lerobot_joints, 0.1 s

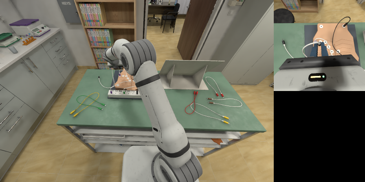R joints -30 41 80 -39 37 56, 734 293 167, 58 -10 -81, -2 -99 11, 11. Torso joints 541. Base. Head 0 48. Camera 3 150 690, 67 0 -74, 0 -100 0
{"j1.pos": -30.1, "j2.pos": 41.3, "j3.pos": 79.6, "j4.pos": -39.1, "j5.pos": 36.8, "j6.pos": 56.3, "grip.pos": 10, "t1.pos": 540.5, "forward.pos": 0.0, "left.pos": 0.0, "turn_left.pos": 0.0, "pan.pos": -0.1, "tilt.pos": 48.0}

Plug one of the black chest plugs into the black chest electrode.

{"j1.pos": -29.6, "j2.pos": 41.7, "j3.pos": 79.9, "j4.pos": -37.8, "j5.pos": 37.3, "j6.pos": 64.1, "grip.pos": 0, "t1.pos": 540.5, "forward.pos": 0.2, "left.pos": 0.0, "turn_left.pos": 0.0, "pan.pos": -0.1, "tilt.pos": 48.0}
